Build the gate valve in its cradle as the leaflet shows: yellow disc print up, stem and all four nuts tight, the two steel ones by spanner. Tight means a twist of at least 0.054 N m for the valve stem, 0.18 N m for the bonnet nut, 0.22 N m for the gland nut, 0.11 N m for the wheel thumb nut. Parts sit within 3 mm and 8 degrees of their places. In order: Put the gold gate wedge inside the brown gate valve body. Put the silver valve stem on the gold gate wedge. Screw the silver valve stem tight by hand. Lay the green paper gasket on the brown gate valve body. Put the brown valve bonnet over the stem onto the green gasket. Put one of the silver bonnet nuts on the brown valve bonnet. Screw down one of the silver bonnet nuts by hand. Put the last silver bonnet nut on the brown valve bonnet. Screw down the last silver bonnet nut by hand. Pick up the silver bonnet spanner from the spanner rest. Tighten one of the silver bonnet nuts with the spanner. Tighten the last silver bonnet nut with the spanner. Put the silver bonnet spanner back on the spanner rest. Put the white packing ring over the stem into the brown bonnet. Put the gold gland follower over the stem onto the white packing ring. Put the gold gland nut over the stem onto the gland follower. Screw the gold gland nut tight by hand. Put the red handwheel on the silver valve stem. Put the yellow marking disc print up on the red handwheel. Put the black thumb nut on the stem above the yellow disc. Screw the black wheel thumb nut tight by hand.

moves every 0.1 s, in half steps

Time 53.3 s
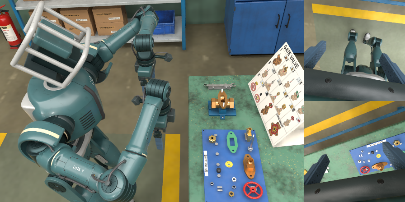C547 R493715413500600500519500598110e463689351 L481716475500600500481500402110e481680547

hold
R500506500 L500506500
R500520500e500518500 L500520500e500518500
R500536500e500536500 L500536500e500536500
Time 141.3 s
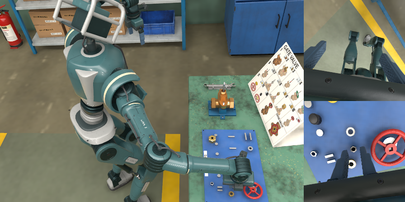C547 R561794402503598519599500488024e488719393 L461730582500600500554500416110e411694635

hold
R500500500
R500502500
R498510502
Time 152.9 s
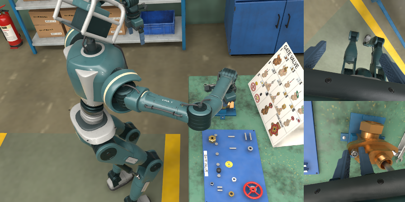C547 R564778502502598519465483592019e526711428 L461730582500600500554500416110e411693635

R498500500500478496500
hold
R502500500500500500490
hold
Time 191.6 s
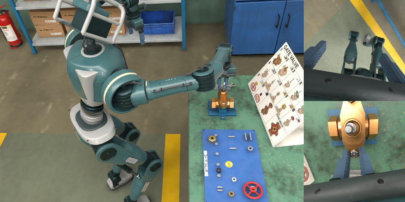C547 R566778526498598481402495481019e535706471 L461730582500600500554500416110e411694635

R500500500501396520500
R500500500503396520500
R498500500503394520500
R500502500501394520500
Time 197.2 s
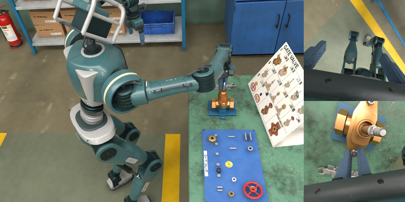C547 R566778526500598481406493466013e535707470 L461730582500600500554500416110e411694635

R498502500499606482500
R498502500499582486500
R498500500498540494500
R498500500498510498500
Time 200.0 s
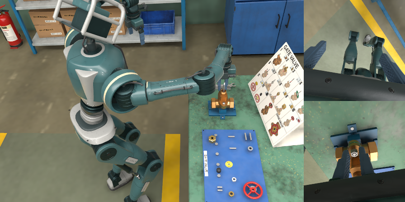C547 R566778526499598480600503507019e535710470 L461730582500600500554500416110e411694635

R500500502503394520500
R500500500503394520500
R500500498503394520500
R500500500501394522500
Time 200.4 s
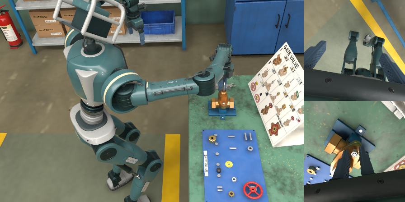C547 R566778526499598481571514569019e535710469 L461730582500600500554500416110e411694635

R500500500501394522500
R502502498501394520500
R502502498503394520500
R500500500503394520500
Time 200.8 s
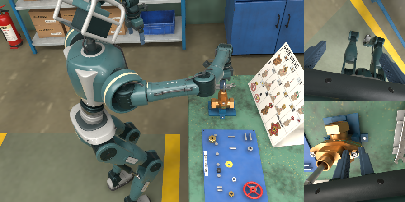C547 R566778526499598481488518598019e535711469 L461730582500600500554500416110e411694635

R500500500501418516500
R502500498498460508500
hold
hold
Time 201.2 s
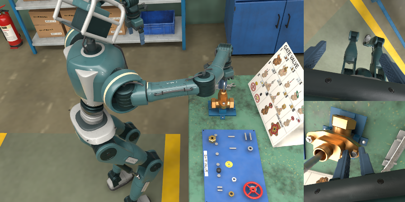C547 R566778526498598481461517590019e535712470 L461730582500600500554500416110e411694635

R502500498500502498490
hold
R500500500500500500500
hold
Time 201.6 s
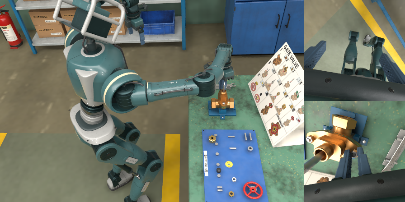C547 R566778526499598481461517591013e535712469 L461730582500600500554500416110e411694635

R500500500500524496500e500492504
R500500500499566486500
R500500500497594480500
R500500498497604480500
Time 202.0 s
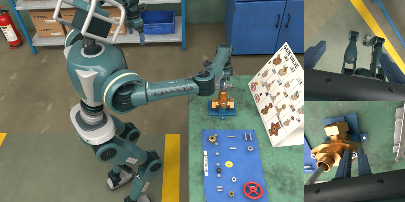C547 R566778526499598481512519597013e535711469 L461730582500600500554500416110e411694635

R500500498497606480500
R500500498497606480500
R500500498497606480500
R498502498497606480500
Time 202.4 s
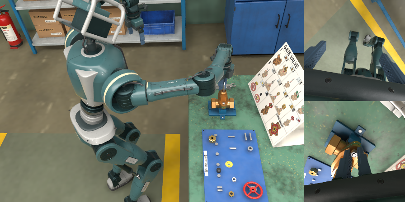C547 R566778526499598482580512558013e535711469 L461730582500600500554500416110e411694635

R498502498495606480500e498492502
R498500498495606480500
R498500498497606480500
R498500498499606480500
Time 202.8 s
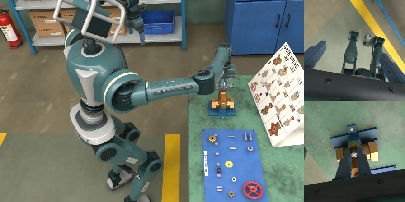C547 R566778526499598481599498483013e535709470 L461730582500600500554500416110e411694635

R498500498499606480500
R498500498497606480500
R498500498497606480500
R498500498497606480500e500492504
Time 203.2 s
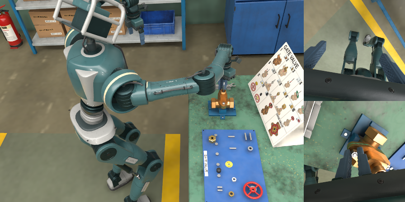C547 R566778526498598482556486418013e535709469 L461730582500600500554500416110e411694635

R498500498495606480500
R498500500495606480500
R498500500497606480500
R498500500497606480500
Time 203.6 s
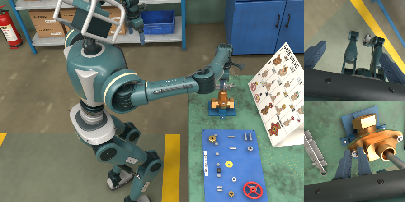C547 R566778526498598482479482404013e535708470 L461730582500600500554500416110e411694635

R498500500497606480500
R498500500497606480500
R498500500497604480500e498490502
R498500500497604480500
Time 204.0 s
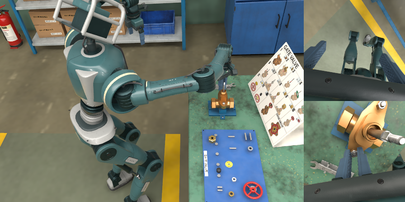C547 R566778526499598482415490448013e535707470 L461730582500600500554500416110e411694635

R498500498497606480500
R498500498497606482500
R498500498499582486500
R498500500500540492500
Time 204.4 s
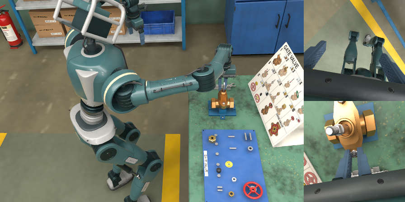C547 R566778526499598482401501511012e535706470 L461730582500600500554500416110e411694635

R498500498498512498500
hold
hold
R498500498500498500514
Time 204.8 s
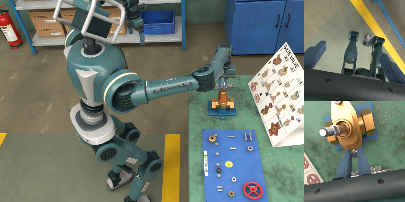C547 R566778526499598481401501513012e535706471 L461730582500600500554500416110e411694635

R498500498500498500507
hold
hold
hold
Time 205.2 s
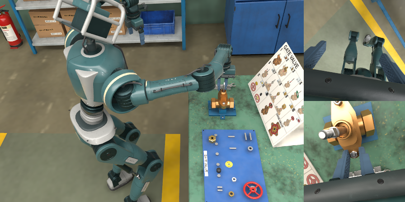C547 R566778526499598481401501513019e535706470 L461730582500600500554500416110e411694635

R502498502500468506500
R500500502501426514500
R500502500501402520500
R500502500501396522500
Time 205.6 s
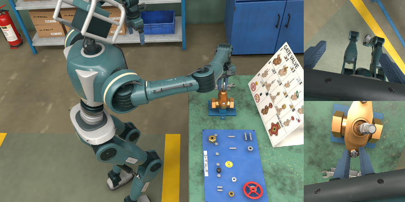C547 R566778526499598481409491459019e535707471 L461730582500600500554500416110e411694635

R500500500503394520500
R500500500503394520500e500498498
R502500500503394520500
R504498498501394520500
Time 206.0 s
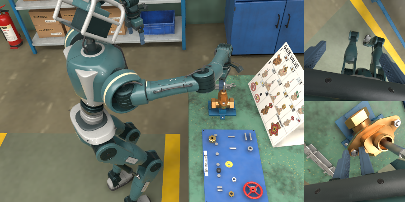C547 R566778526499598481468482407019e535708470 L461730582500600500554500416110e411694635

R502500498501394520500
R500500500503394520500
R500500500503394522500
R500500500501394520500
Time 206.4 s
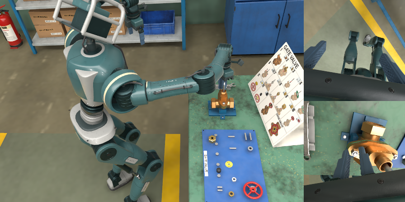C547 R566778526498598481546484413019e535709470 L461730582500600500554500416110e411694635

R500500498501394520500
R500500500503394520500
R500500500503396520500
R500500502501394520500e500498504
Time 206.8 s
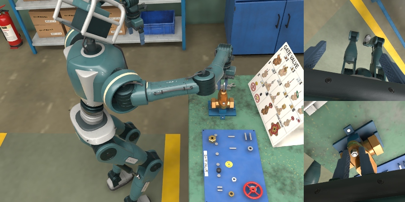C547 R566778526499598481596496472019e535710469 L461730582500600500554500416110e411694635

R500500502501394520500
R500500502503394522500
R500502498501394522500
R500500498501394520500
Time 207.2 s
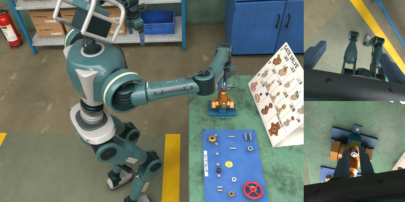C547 R566778526499598480587511549019e535710470 L461730582500600500554500416110e411693635

R498500500503394520500
R500502500503396522500
R500502500501396520500
R502500498501394520500
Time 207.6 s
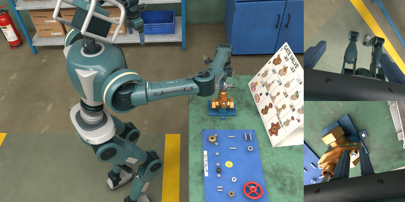C547 R566778526499598481525519595019e535711469 L461730582500600500554500416110e411693635

R500498500501394520500e500498502
R500500500503396520500
R500500502502426514500
R502500500500468506500
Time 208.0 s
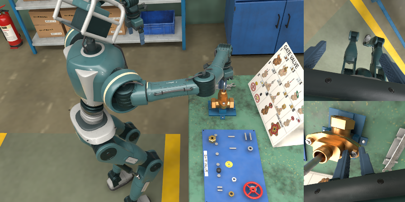C547 R566778526499598481462517591019e535711469 L461730582500600500554500416110e411693635

hold
R500500500500500500490
hold
hold
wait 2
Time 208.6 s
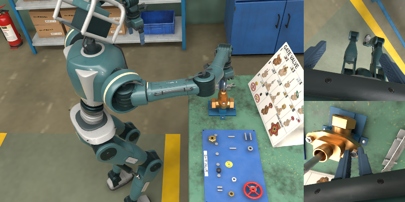C547 R566778526499598481462517591014e535711469 L461730582500600500554500416110e411693635

hold
hold
R498500500498530494500
R498500500498574486500
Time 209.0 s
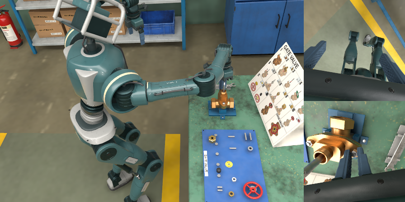C547 R566778526499598481477518596013e535711469 L461730582500600500554500416110e411693635

R498500500497600482500
R498502500499606480500e500492502
R498502500497606480500
R500502500497604480500
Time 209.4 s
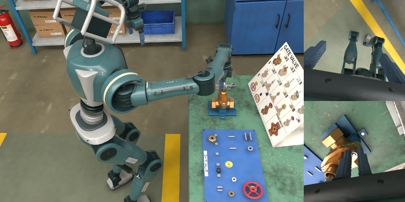C547 R566778526499598481554517582013e535710470 L461730582500600500554500416110e411694635

R500502500497606480500
R500502500497606480500
R498502498497606480500
R498502498499606480500
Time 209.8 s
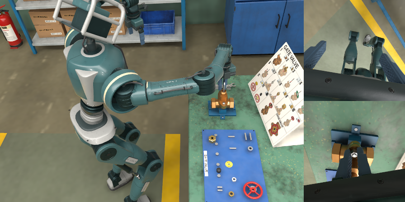C547 R566778526499598481598505519013e535710470 L461730582500600500554500416110e411694635

R498500498499606480500
R498500498497606480500
R500500498497606480500e500494504
R500500498497606480500
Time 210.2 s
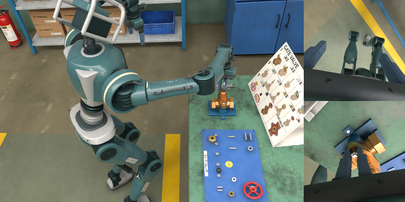C547 R566778526498598481582491443013e535710470 L461730582500600500554500416110e411694635

R500500498497606478500
R500500498495606478500
R500500498497606480500
R500500498497606480500e500492506
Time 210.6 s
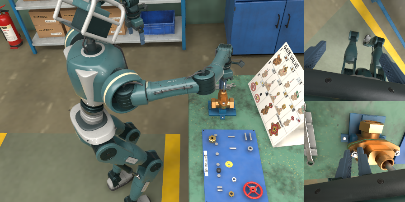C547 R566778526498598482515482403013e535709470 L461730582500600500554500416110e411694635

R500500498497606480500
R500502500497606480500
R500502500497606480500
R500502500495606480500
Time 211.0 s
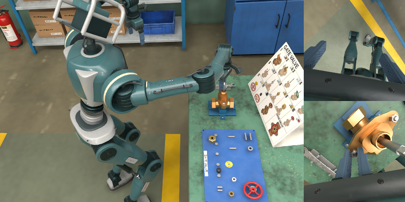C547 R566778526498598482439485422013e535708470 L461730582500600500554500416110e411694635

R500500500495606480500
R500500500497606480500
R500500500499604478500
R500500500499604480500e500490504
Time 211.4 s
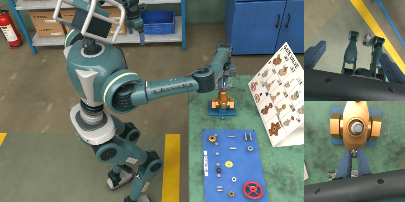C547 R566778526499598481401497488013e535707470 L461730582500600500554500416110e411694635

R500500500498574486500
R500500500498532494500
hold
hold
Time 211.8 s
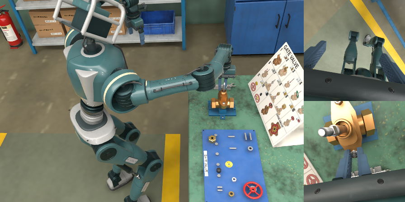C547 R566778526499598481401501513012e535706471 L461730582500600500554500416110e411694635

R500500500500500500515
R500500500500500500506
hold
hold
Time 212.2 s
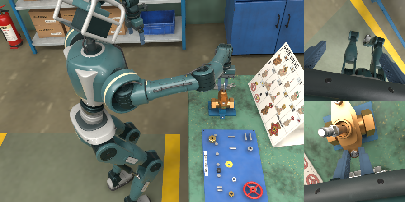C547 R566778526499598481401501513018e535706471 L461730582500600500554500416110e411694635

R500500500500486502500
R500500498502448510500
R500500498503412518500
R500500500501398520500
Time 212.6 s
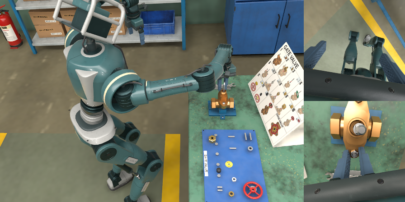C547 R566778526499598481406492468018e535707470 L461730582500600500554500416110e411694635

R500500500501394520500
R500500502503394520500
R500500500503394520500
R500502500501394520500
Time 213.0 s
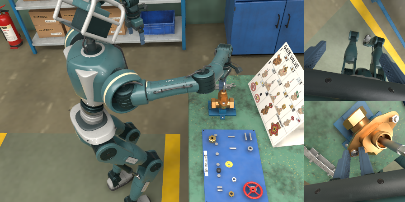C547 R566778526499598481459482411018e535708470 L461730582500600500554500416110e411694635

R502500500501394520500
R500500500503394522500
R500500498503396522500
R500502498501394520500e500498502
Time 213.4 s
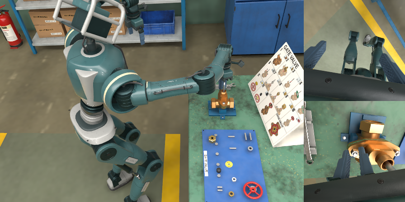C547 R566778526498598481537483408018e535709470 L461730582500600500554500416110e411694635

R502500500501394518500
R502500500503394520500
R500500498503394522500
R500500498501394520500
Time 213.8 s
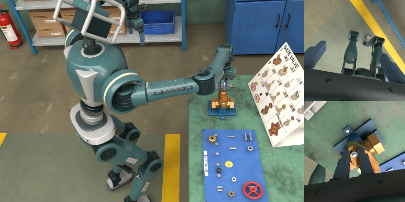C547 R566778526498598481593494463018e535710470 L461730582500600500554500416110e411694635

R500500500501394520500
R500500502503394520500
R500500500503396522500
R500500500501396522500
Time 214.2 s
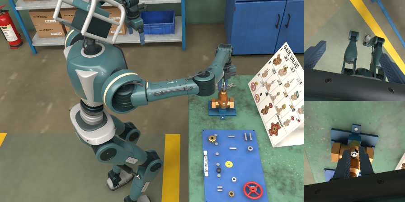C547 R566778526499598481595507530018e535711469 L461730582500600500554500416110e411694635

R498500500501394520500e500496502
R498500500503394520500
R500500500503394520500
R504500500501394520500
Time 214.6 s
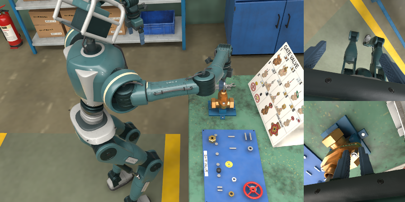C547 R566778526499598481534518592018e535711469 L461730582500600500554500416110e411694635

R502500500501394520500
R500500500501394522500
R500500498501408518500
R500500500500448510500
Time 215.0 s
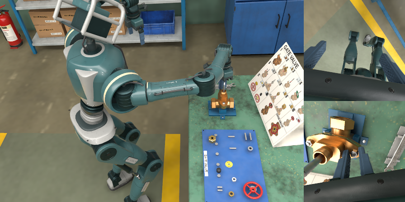C547 R566778526499598481464518592018e535712470 L461730582500600500554500416110e411694635

hold
R502500498500498500500
R502500498500500500491
hold
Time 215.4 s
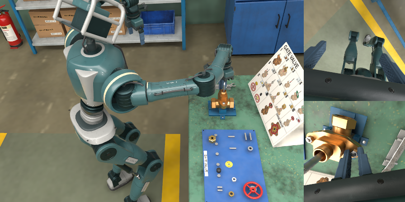C547 R566778526499598481461517591014e535712469 L461730582500600500554500416110e411694635

R500500500500500500500
hold
R500500500500514496500
R500500500500552490500
